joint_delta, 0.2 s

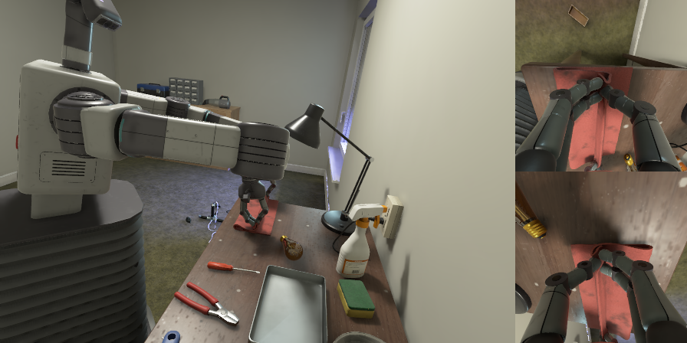R joints 101 46 -108 100 -103 75 101, 538 -201 802, 13 -12 -98, -72 67 -18, 0, tips 0 -9 144, 12 5 145, -12 5 146. L joints 91 5 -96 44 -90 69 -4, 700 -29 802, 12 -12 -99, 72 -67 17, 0, tips 0 8 145, 12 -6 146, -12 -5 146. Torso joints 204. Camera 49 -885 1297, 54 77 -35, 83 -54 9

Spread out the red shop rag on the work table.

R505500503511502508509500t500527484i500481489m500477487 L507518500530499503513500t500473483i500522488m500521488
